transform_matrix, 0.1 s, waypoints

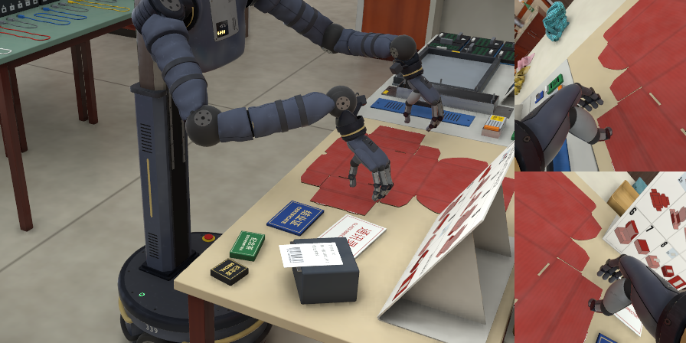R 630 -179 855, -14 -1 -99, 99 4 -14, 50, tips 15 15 124, 21 79 125, 4 80 125, -12 80 122, -28 82 109. L 614 267 855, -14 0 -99, -99 -3 14, 50, tips 15 -15 124, 21 -79 125, 4 -80 125, -12 -80 122, -28 -82 109. Base. Camera 1098 -1535 1624, -44 77 -46, 87 50 1
right matrix: -0.036 0.989 -0.144 0.630 0.999 0.035 -0.005 -0.179 0.000 -0.144 -0.990 0.855; gripper: 0.050; thumb: 0.015 0.015 0.124; index: 0.021 0.079 0.125; middle: 0.004 0.080 0.125; ring: -0.012 0.080 0.122; little: -0.028 0.082 0.109
left matrix: 0.032 -0.989 -0.142 0.614 -0.999 -0.032 -0.002 0.267 -0.002 0.142 -0.990 0.855; gripper: 0.050; thumb: 0.015 -0.015 0.124; index: 0.021 -0.079 0.125; middle: 0.004 -0.080 0.125; ring: -0.012 -0.080 0.122; little: -0.028 -0.082 0.109
base: 0.000 0.000 0.000

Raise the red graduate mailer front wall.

right matrix: -0.039 0.990 -0.137 0.637 0.999 0.038 -0.006 -0.177 -0.001 -0.138 -0.990 0.826; thumb: 0.015 0.014 0.124; index: 0.021 0.080 0.125; ring: -0.012 0.079 0.122
left matrix: 0.026 -0.990 -0.137 0.621 -1.000 -0.025 -0.003 0.269 -0.001 0.137 -0.991 0.826; thumb: 0.015 -0.014 0.124; index: 0.021 -0.080 0.125
base: 0.000 0.000 0.001
